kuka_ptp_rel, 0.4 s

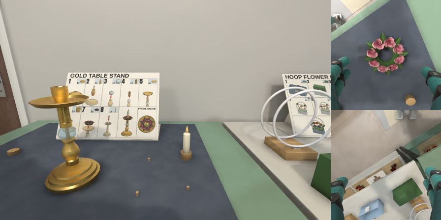R joints 110 84 -83 105 112 -94 -45, 418 -303 336, 4 -1 -100, 0 100 -1, 126, tips 0 -75 146, 12 74 147, -12 74 147. L joints 57 121 -100 95 120 -48 -121, 178 667 88, 0 0 -100, 6 100 0, 122, tips 0 70 145, 12 -68 146, -12 -69 147. Torso joints 489. Base. Camera 188 49 296, 82 50 -26, 52 -85 0

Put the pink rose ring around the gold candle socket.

L: PTP_REL {A1 -2.47, A2 -5.42, A3 -4.29, A4 -2.34, A5 2.36, A6 7.31, A7 -1.64}
L: GRIP(115.8)
L: SET_thumb({thumb_x 0.0, thumb_y -3.3, thumb_z 0.8})
L: SET_index({index_x 0.0, index_y 3.1, index_z 0.6})
L: SET_middle({middle_x 0.0, middle_y 1.9, middle_z -0.1})
